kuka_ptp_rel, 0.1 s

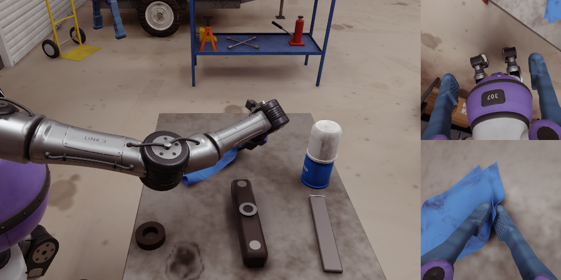R joints 68 46 -62 46 -71 84 -44, 618 -389 28, 10 61 -78, 64 -64 -42, 3. L joints 129 -3 -98 65 -50 98 -112, 441 -64 347, 0 0 -100, 0 -100 0, 100. Torso joints 158. Camera -49 -945 658, 58 58 -58, 71 -71 0

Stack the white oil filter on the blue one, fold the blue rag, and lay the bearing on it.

R: PTP_REL {A1 0.25, A2 -0.22, A3 -0.01, A4 -0.75, A5 -0.05, A6 0.29, A7 -0.40}
R: GRIP(30.7)
